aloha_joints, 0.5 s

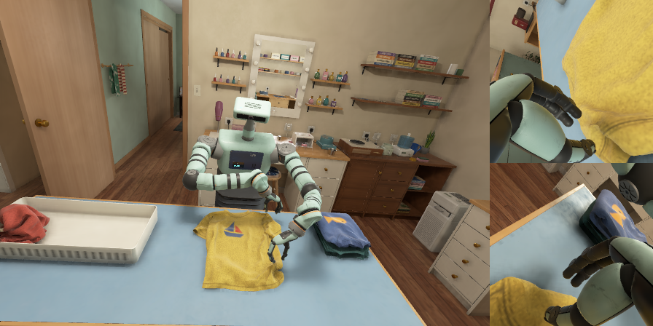R joints 90 28 -66 105 99 -71 23, 405 123 879, -1 0 -100, 0 100 0, 35, tips 13 15 104, 18 63 105, 3 63 105. L joints 79 31 -32 58 101 -85 -31, 696 91 881, 24 0 -97, -18 98 -4, 27, tips 13 -20 104, 18 -59 105, 3 -59 106. Torso joints 158. Base. Camera 1277 -150 1514, -91 12 -41, 8 99 11
[1.382, 0.546, -0.553, 1.009, 1.771, -1.482, -0.547, 0.33, 0.013, -0.020, 0.104, 0.018, -0.059, 0.105, 0.003, -0.059, 0.106, 1.575, 0.489, -1.145, 1.827, 1.732, -1.243, 0.409, 0.44, 0.013, 0.015, 0.104, 0.018, 0.063, 0.105, 0.003, 0.063, 0.105, 0.158, 0.000, 0.000, 0.000]

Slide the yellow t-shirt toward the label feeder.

[1.320, 0.516, -0.549, 0.983, 1.723, -1.406, -0.636, 0.34, 0.013, -0.019, 0.104, 0.018, -0.059, 0.105, 0.003, -0.059, 0.106, 1.481, 0.462, -1.191, 1.806, 1.614, -1.188, 0.363, 0.44, 0.013, 0.015, 0.104, 0.018, 0.063, 0.105, 0.003, 0.063, 0.105, 0.158, 0.000, 0.000, 0.000]
